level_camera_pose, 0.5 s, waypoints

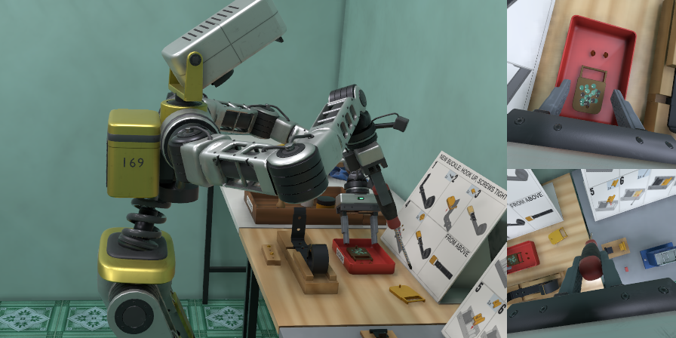R 290 432 1450, 44 90 4, 7 1 -100, 28. L 327 681 1866, 8 87 -49, -99 0 -16, 66. Base. Camera 1528, 2 26 97, 100 -6 0
R573608612544590504507501400028 L582670717508587451401500484066 B500500500

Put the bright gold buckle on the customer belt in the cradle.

R572608612544590504507501400018 L589664695512587452403500476066
